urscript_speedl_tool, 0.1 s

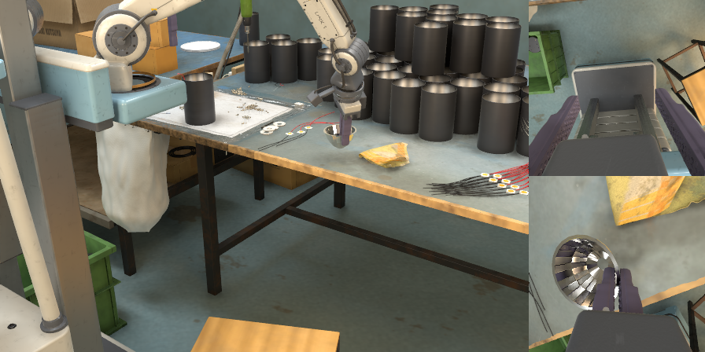R 174 555 1456, 1 92 40, 22 39 -89, 4. L -260 321 1544, 0 100 0, 78 0 -62, 80. Camera 623, -1 41 91, 100 3 0

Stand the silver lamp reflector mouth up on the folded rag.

speedl(in_tool([0.225, 0.060, 0.003, 0.00, 0.00, 0.00]), a=5) # right
rq_move(255) # right
speedl(in_tool([0.000, 0.000, 0.000, 0.00, 0.00, 0.00]), a=5) # left
rq_move(0) # left
